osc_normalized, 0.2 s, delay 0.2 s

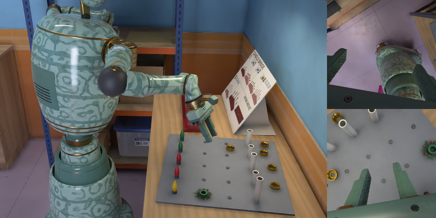R 157 -629 161, 13 -48 -87, -97 -26 0, 38. L 398 262 183, 0 0 -100, 0 -100 0, 110. Base. Camera -768 -1257 849, 65 60 -47, 69 -72 1

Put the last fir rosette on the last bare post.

[-0.235, -0.144, -0.125, -0.006, -0.002, -0.073, 0.31, 0.000, 0.000, 0.000, 0.000, 0.000, 0.000, -1.00, 0.000, 0.000, 0.000]
